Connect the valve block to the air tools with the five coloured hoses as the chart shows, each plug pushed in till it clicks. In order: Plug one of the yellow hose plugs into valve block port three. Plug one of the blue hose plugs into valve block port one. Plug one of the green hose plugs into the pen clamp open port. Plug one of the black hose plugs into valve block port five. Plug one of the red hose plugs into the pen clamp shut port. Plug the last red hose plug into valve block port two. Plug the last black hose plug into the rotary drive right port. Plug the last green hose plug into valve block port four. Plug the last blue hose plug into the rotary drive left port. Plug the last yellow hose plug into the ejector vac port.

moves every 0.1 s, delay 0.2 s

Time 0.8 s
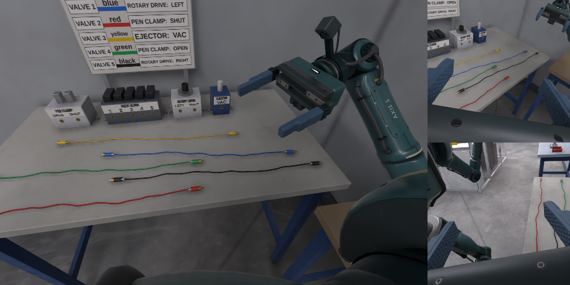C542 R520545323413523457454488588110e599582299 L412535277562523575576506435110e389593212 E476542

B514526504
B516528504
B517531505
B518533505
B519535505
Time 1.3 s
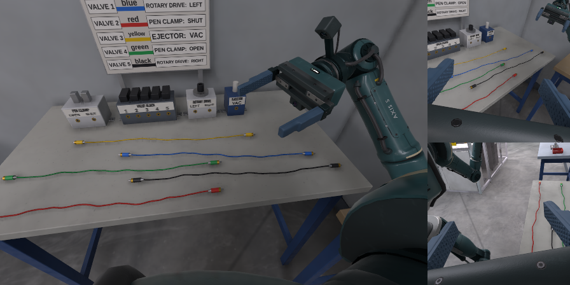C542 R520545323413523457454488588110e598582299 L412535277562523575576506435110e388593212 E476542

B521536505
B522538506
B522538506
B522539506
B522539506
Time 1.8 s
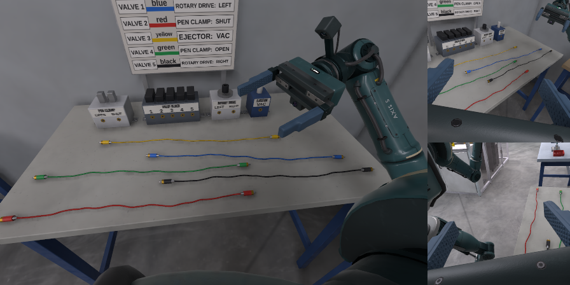C542 R520545323413523457454488588110e598582299 L412535277562523575576506435110e387593212 E476542

B522539506
B521538506
B520537505
B520536505
B519534505
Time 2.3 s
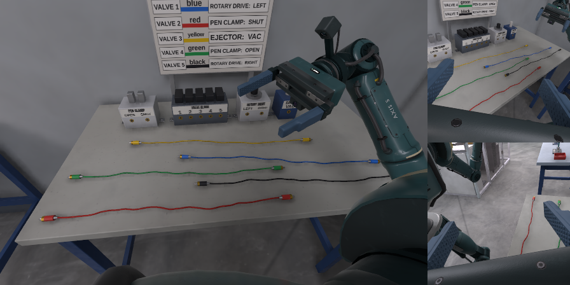C542 R520545323413523457454488588110e598582299 L412535277562523575576506435110e388593212 E476542

B518532505
B517529504
B515527504
B513524504
B511520503
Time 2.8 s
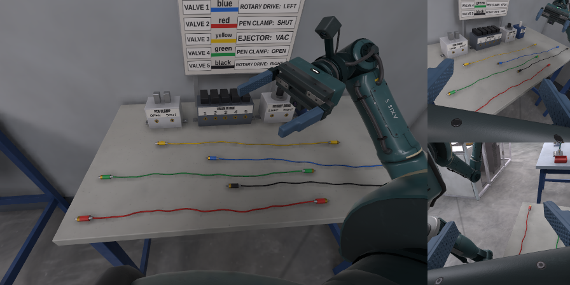C542 R520545323413523457454488588110e599582299 L412535277562523575576506435110e388593212 E476542

B510516502
B508513502
B506510502
B503506501
hold
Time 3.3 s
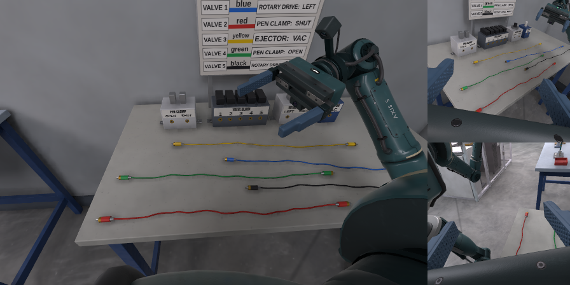C542 R520545323413523457454488588110e600582299 L412535277562523575576505435110e390593212 E476542

hold
hold
hold
hold
R500503500 L500503500
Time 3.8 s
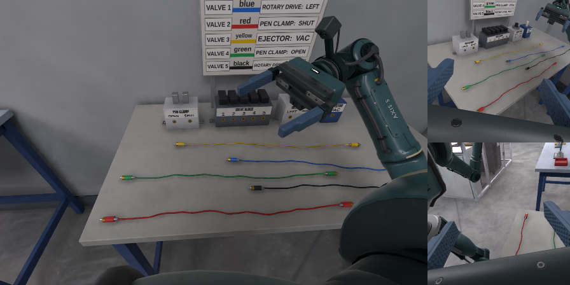C542 R520545323413523457454488588110e600582299 L412535277562523575576506435110e390593212 E476542

R500509500e500509500 L500509500e500509500
R500518500e500518500 L500517500e500518500
R500524500e500523499 L500524500e501523500
R500525500e500523498 L500525500e503524499
R500523500e500522499 L500523500e502522499
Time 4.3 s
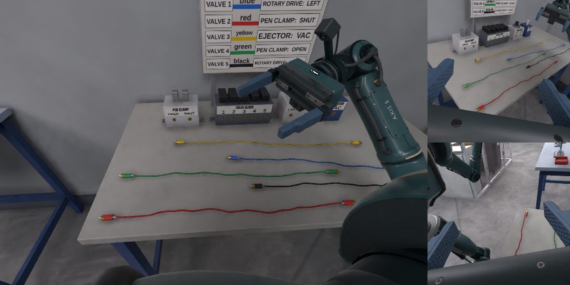C542 R520545323413523457454488588110e600584298 L412536277562523575576506435110e391595212 E476542

R500521500e500521500 L500521500e500521500
R500517500e500519502 L500517500e497518501
R500509500e500512504 L500509500e495511502
hold
hold
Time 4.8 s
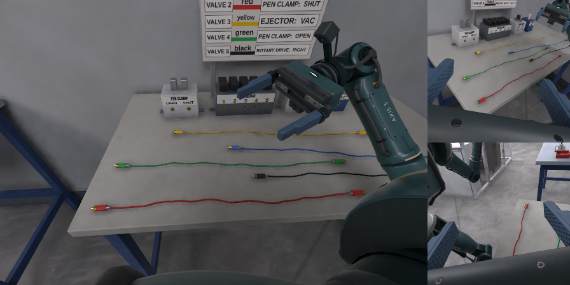C542 R520545323413523457454488588110e600583299 L412536277562523575576506435110e390594212 E476542

hold
hold
hold
E512498
E538493
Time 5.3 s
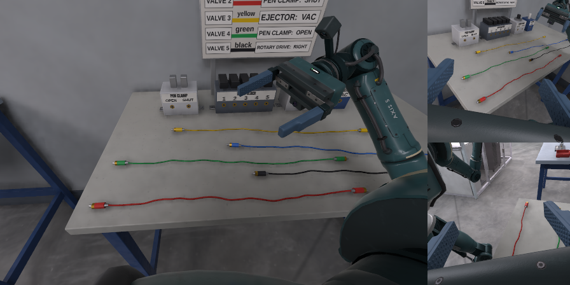C542 R520545323413523457454488588110e600582299 L412535277562523575576506435110e390593212 E476542

E567488
E584485
E581486
E556491
hold
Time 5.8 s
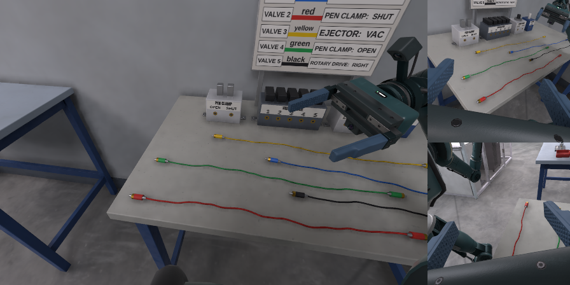C539 R548546311404523486483488598110e617583264 L431536301582523552552506415110e390594246 E494539

hold
hold
hold
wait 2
R498501506499500501460
R497502511498501502460
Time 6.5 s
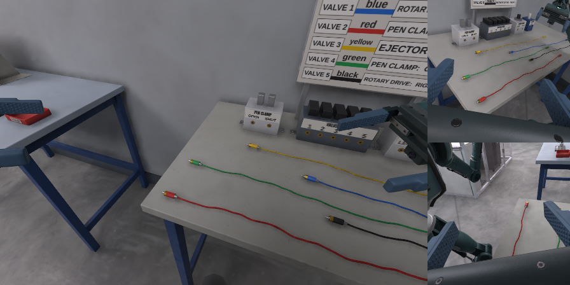C538 R556546306403523496494488599110e620584252 L439537308587523543543506410110e392595257 E500538

R497501509499501501460
R499501503500500500460
R500500501500500500460
R500500500500500500460
R500500500500500500460
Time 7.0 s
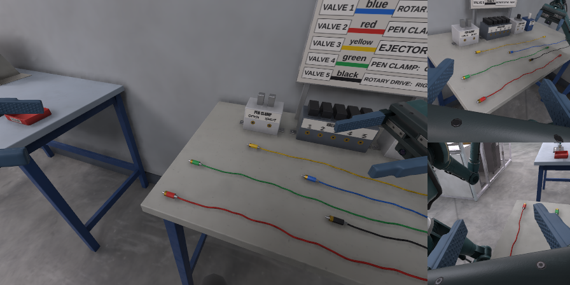C538 R555547309402522496494490599077e619584254 L439537308587523543543506410110e392594258 E500538

R500500500500500500463
hold
hold
hold
hold
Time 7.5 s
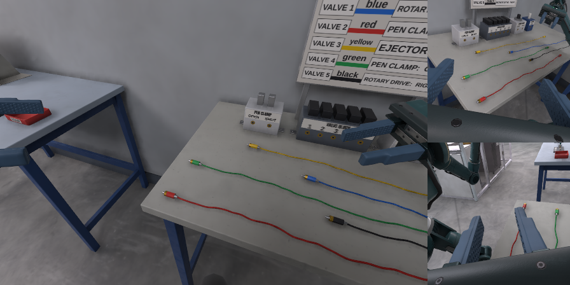C538 R555547309402522496494490599032e619584254 L439537308587523543543506410110e392594257 E500538

R500500501
R498501505499501501500
R496503512498501502500
R494504518497502502500e499498508
R492506523497502502500e500495510
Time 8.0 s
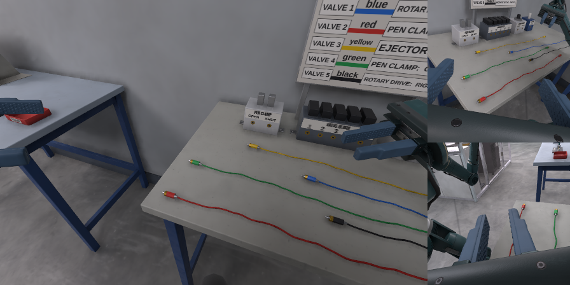C538 R554547312402520497495491599026e618584255 L439537308587523543543506410110e392594258 E500538

R490509528496503502500e498495513
R488512533495504501500e496495516
R486516536494505500500e496494518
R485520539494505500500e496493519
R484524542495506498500e495491520
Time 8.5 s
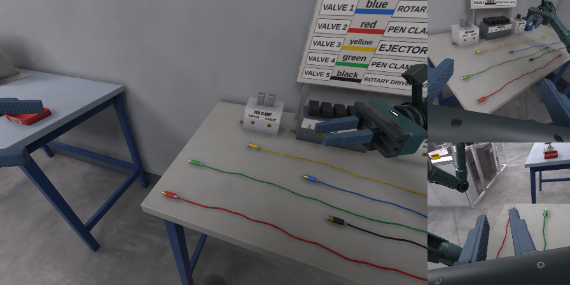C538 R548553329402517501502501600026e617581263 L439536308587523543543506410110e392594258 E500538

R485528542495507496500e495489520
R486533542495508494500e496487519
R489537541496509492500e496487518
R493538539497509490500e496486518
R497539537497509489500e496485517
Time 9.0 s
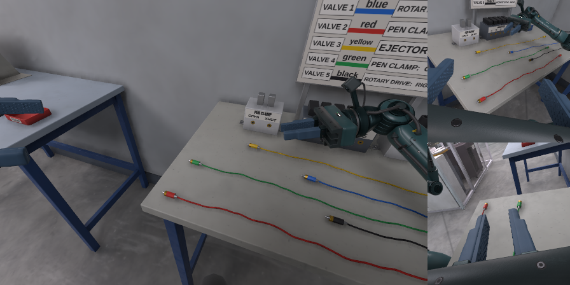C538 R541568350404525511513508599026e614576274 L439537308587523543543506410110e392594257 E500538

R502538534498509488500e496485515
R507536531500509487500e497485513
R510532528501508488500e497486512
R512527524501507489500e498487510
R513522520501506490500e498488508
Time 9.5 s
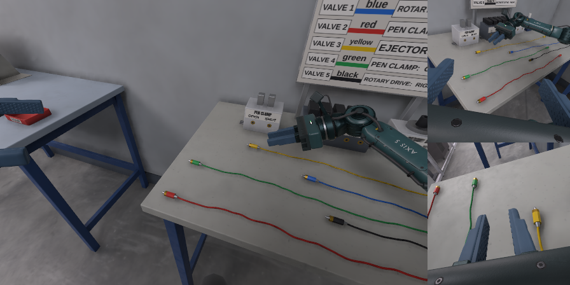C538 R543587368414545524530506595026e612568282 L439537308587523543543506410110e392594258 E500538

R513517515501505491500e499491506
R510512511501503493500e499493504
R507508507501502496500e500496501
hold
hold
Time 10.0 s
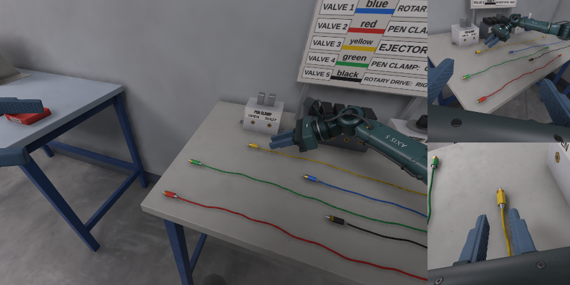C538 R549595375423556531538500593026e611564286 L439536308587523543543506410110e392594258 E500538

hold
R485505506500502500500
R471509512500503499500
R469513513
R477514510500501500500
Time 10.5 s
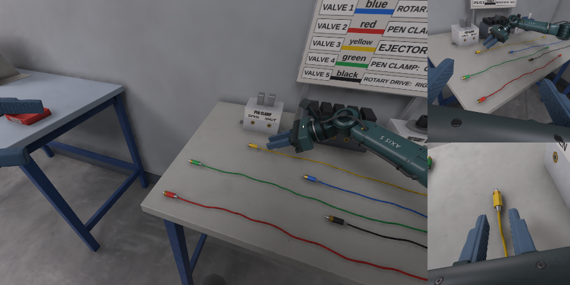C538 R543597378424556533540500592026e608565288 L439537308587523543543506410110e392594258 E500538

R487511504
R496504501500501500500
R500500500
R500499500500500500473
R500500500
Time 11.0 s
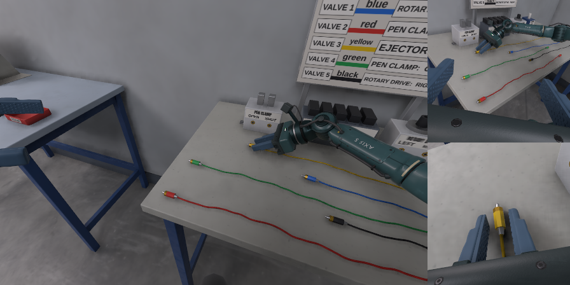C538 R537601381425556534541500591026e603567291 L439537308587523543543506410110e392594258 E500538

hold
hold
hold
hold
hold
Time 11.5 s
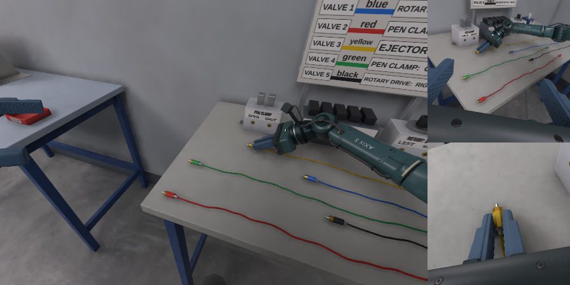C538 R537601381425556534541500591012e603567291 L439537308587523543543506410110e392594258 E500538

hold
R501486497500505500500
R504473493500511500500
R513471490500515500500
R521480489500516500500
R520489493500517500500
R515495497500518500500
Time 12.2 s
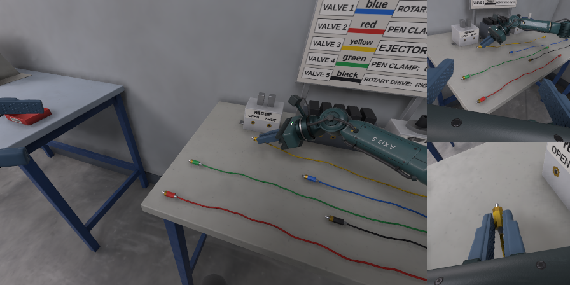C538 R542591377433557549559500581012e614559284 L439537308587523543543506410110e392594258 E500538

R518498497500518501500
R525499494500518501500
R530499492499518500500
R531498492499518500500
R531499493500518500500
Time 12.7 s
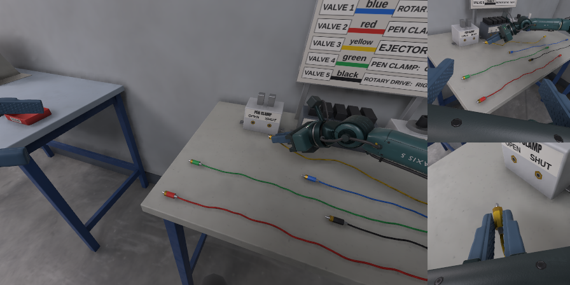C538 R554590374453556568582500557012e622554275 L439537308587523543543506410110e392594258 E500538

R532499493500518500500e510497483
R532499493500518500500
R532499492500519500500
R532500491500519500500
R532499491499518500500
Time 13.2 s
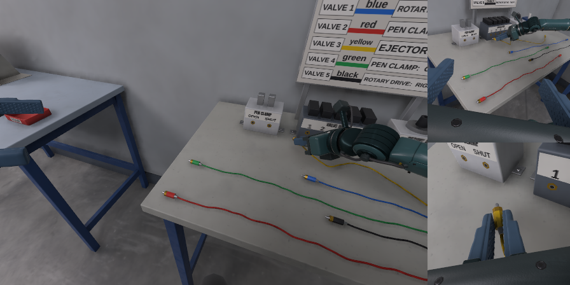C538 R571589370479556580597500526012e627553266 L439537308587523543543506410110e392594257 E500538

R531499492499518500500
R528499493500518500500
R522500495500518500500
R518501498500518499500
R522505504500518499500e495504510
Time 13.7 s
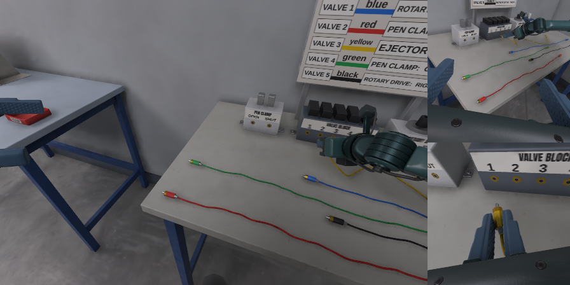C538 R586589365506556583600500492012e629554261 L439537308587523543543506410110e392595258 E500538

R529510510500517500500e495503510
R524511515500513500500
R514511516500509500500
R506506510500505499500
hold
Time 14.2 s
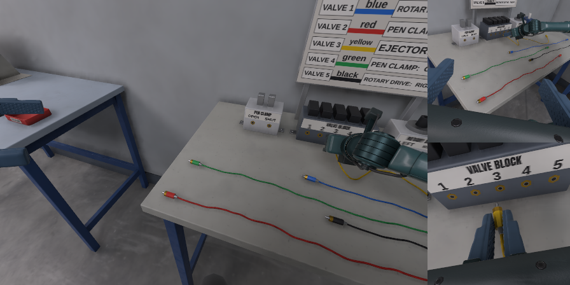C538 R598593371528556578594500466012e626557267 L439537308587523543543506410110e392595257 E500538

R500500500
hold
hold
hold
hold
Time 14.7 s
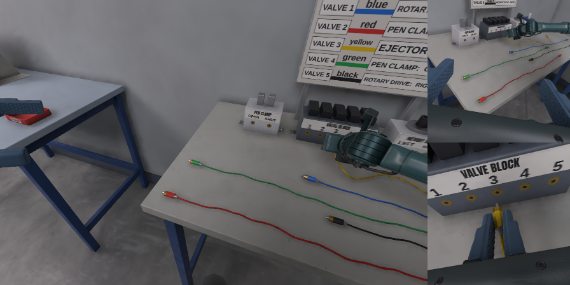C538 R598594372529556578594500465012e625557268 L439537308587523543543506410110e392595257 E500538

hold
hold
hold
hold
hold
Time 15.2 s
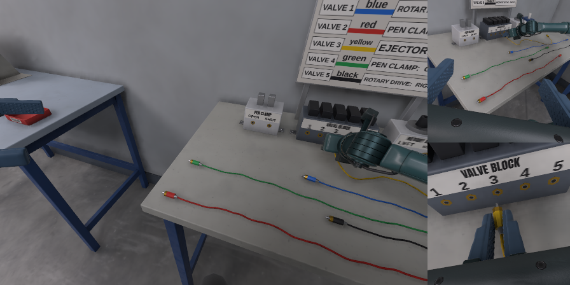C538 R598594372529556578594500465012e625557268 L439537308587523543543506410110e392595257 E500538

R502499501
R504499503
R504499504
R502499505
R501500505
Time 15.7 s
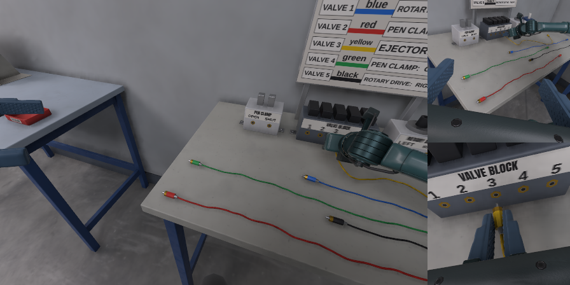C538 R599593373529556578594500465012e625557268 L439537308587523543543506410110e392595257 E500538

R502500505
R502500505
R502500506
R501500506
R501500505
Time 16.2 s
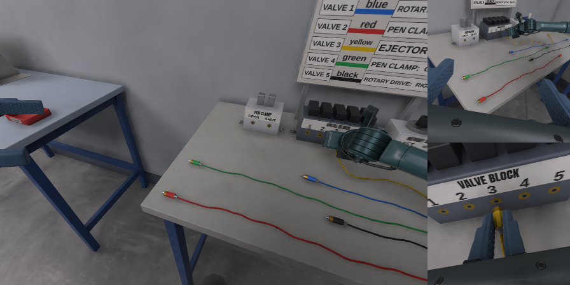C538 R600593375529556578594500465012e625558270 L439537308587523543543506410110e392595257 E500538

R502499505
R502499506
R503500507
R503500508
R504500509
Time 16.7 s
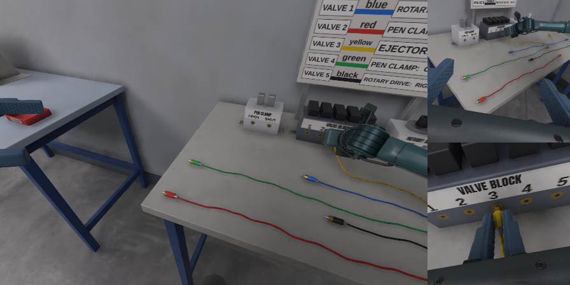C538 R601593377529557577594500465012e624558271 L439537308587523543543506410110e392595258 E500538

R504500509
R500501501500500500500
R501500500501500500500
hold
hold
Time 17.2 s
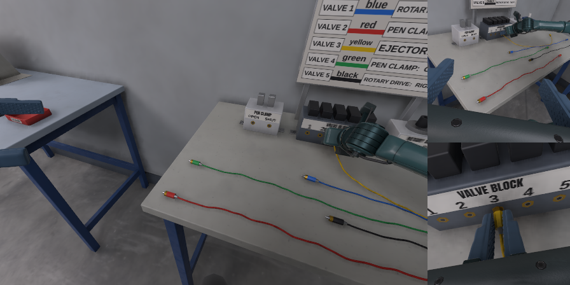C538 R601594378529557577594500465012e623558271 L439537308587523543543506410110e392595257 E500538

hold
hold
R500498500
R500498498
hold
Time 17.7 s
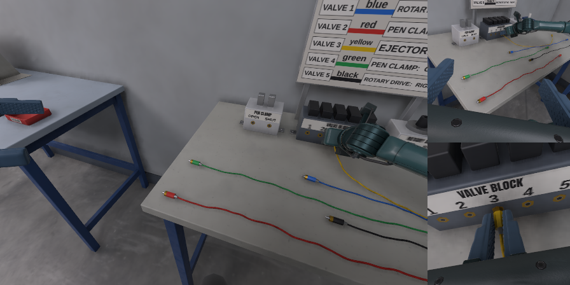C538 R601594378529557577594500465012e624558271 L439537308587523543543506410110e392595257 E500538

hold
hold
hold
hold
hold
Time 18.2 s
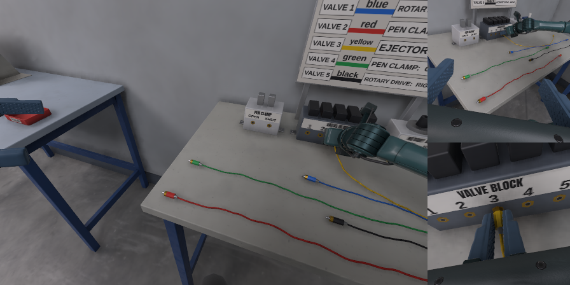C538 R601594378528557577594500465012e624558271 L439537308587523543543506410110e392595257 E500538

hold
hold
hold
hold
hold
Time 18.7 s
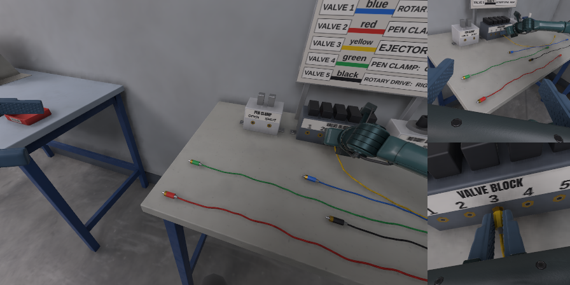C538 R601594378528557577594500465012e624558271 L439537308587523543543506410110e392595257 E500538

hold
hold
hold
hold
hold
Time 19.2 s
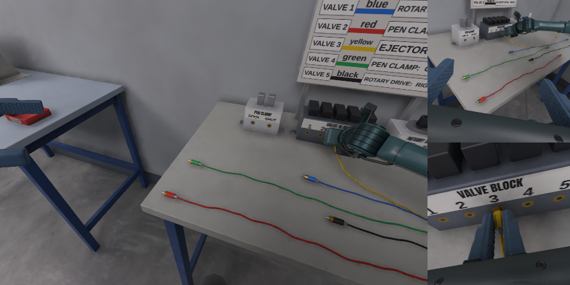C538 R601594378528557577594500465012e624558271 L439537308587523543543506410110e392595257 E500538

hold
hold
R500499499500500500500
hold
hold
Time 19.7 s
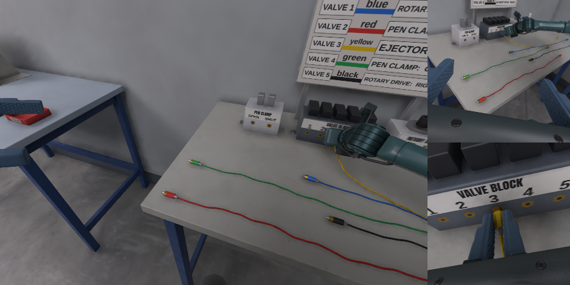C538 R601594378528557577594500466012e624558271 L439537308587523543543506410110e392595257 E500538

hold
R500500500
hold
hold
hold
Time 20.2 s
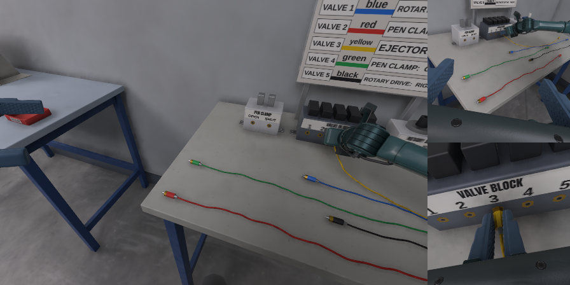C538 R601594378528557577594500465012e624558271 L439537308587523543543506410110e392595257 E500538

hold
R500500500500500500515
hold
hold
hold
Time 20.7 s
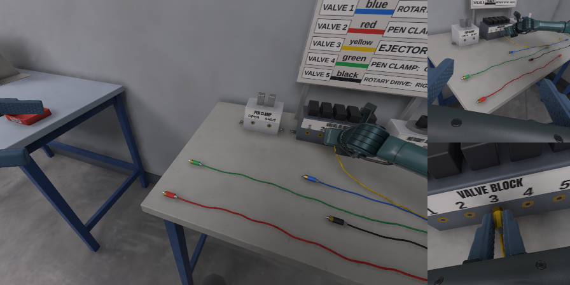C538 R601594378528557577594500465021e624558271 L439537308587523543543506410110e392595257 E500538

hold
hold
R497496494500499500500
R493489483500496500500
R489484471500492499500
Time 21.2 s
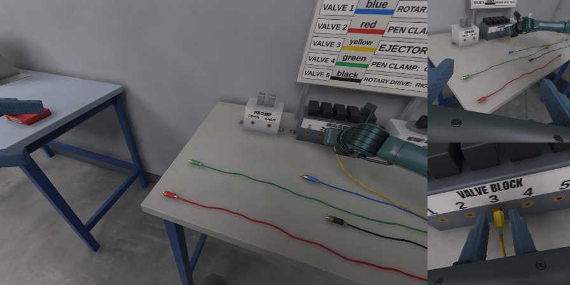C538 R601593377528557578594500466027e624558270 L439537308587523543543506410110e392595257 E500538

R485485463500488500500
R484490466499485500500
R488496478499483500500
R492500489499482500500
R493501492499482500500
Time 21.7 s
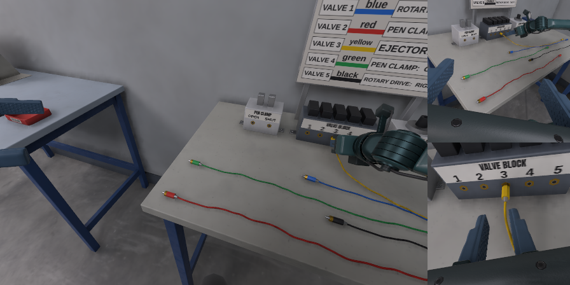C538 R594587362511557582599499488027e631551256 L439537308587523543543506410110e392595258 E500538

R493501491499482500500
R493501491499482500500
R494501491499482500500
R494501491499483500500
R494502490499483500500
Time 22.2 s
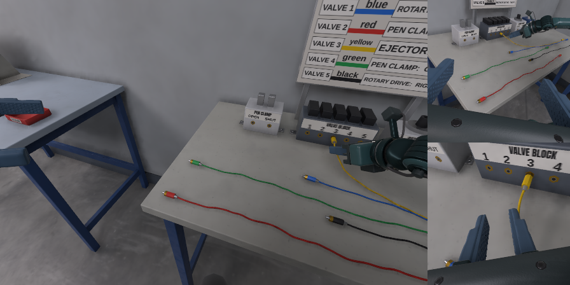C538 R590588357483559579598499521027e634547248 L439537308587523543543506410110e392595257 E500538

R494503489499482499500
R494503487500482499500
R493503486499482500500
R493503486499482500500
R493503486499482499500
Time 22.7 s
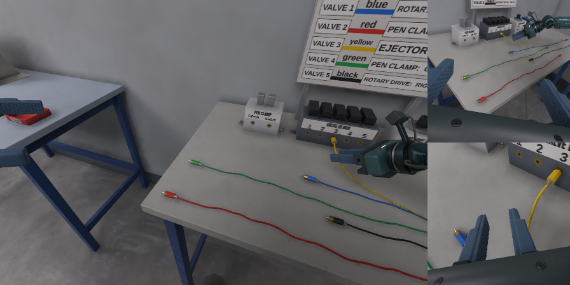C538 R586589350457560567584499555027e635544244 L439537308587523543543506410110e392595257 E500538

R493504485499482499500
R492504485499482500500
R493503485499482500500
R493503485499482500500
R494503487499484500500
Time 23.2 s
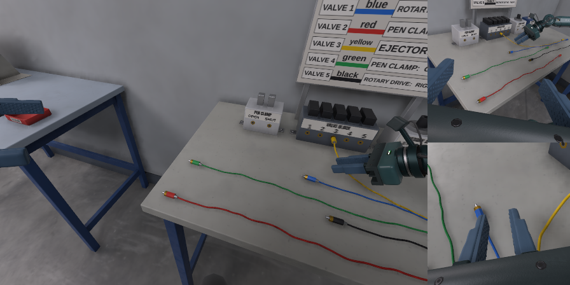C538 R582591343440561551564499577027e635545244 L439537308587523543543506410110e392595257 E500538

R495503490500487500500
R496502493500492500500
hold
R500500499
hold
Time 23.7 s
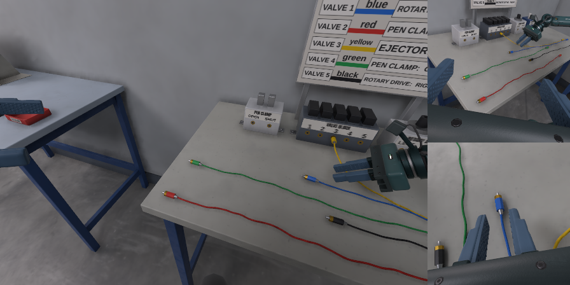C538 R580592338431562538548499588027e634546245 L439537308587523543543506410110e392595257 E500538

hold
R489509507499499500500
R478519513499498500500
R476524513e494511523
R482521510
R490511505
hold
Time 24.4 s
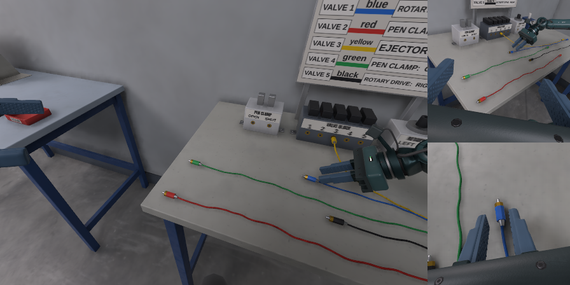C538 R572599343430562536546500589027e632550254 L439537308587523543543506410110e392594257 E500538

hold
R501500500500500500473
hold
hold
R500501500
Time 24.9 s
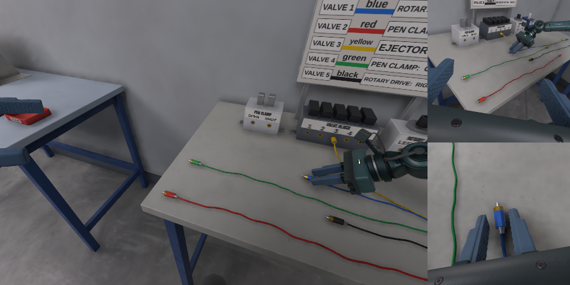C538 R571601344430562536546500589018e632551255 L439536308587523543543506410110e392594258 E500538

hold
hold
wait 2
R500486504500506499500
R500472508500512499500
R500470514500516500500
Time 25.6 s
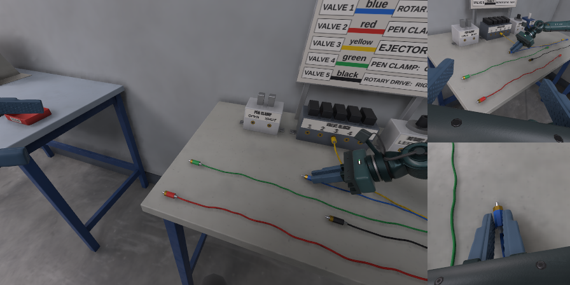C538 R571601344431562537547500588012e632550254 L439537308587523543543506410110e392594258 E500538

R501479518500518500500
R502489517501519500500
R502494513501519500500
R502497510500519501500
R502498510500519500500
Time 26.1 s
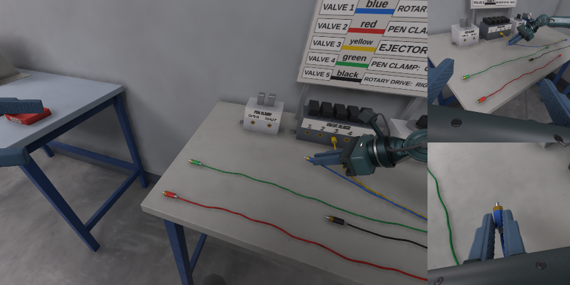C538 R572590351446563557572499569012e633547253 L439536308587523543543506410110e392594258 E500538

R501499511500519500500
R502499513500519500500
R503499515500519500500
R503499516500519500500
R503499515500519500500
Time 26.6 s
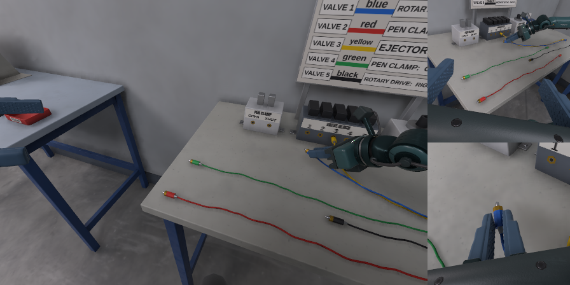C538 R573589358469562572592499540012e631548257 L439536308587523543543506410110e392594258 E500538

R503499514500520500500
R503499512500520500500
R504500510500520500500
R504500509500519500500
R504501511500519499500e486506523
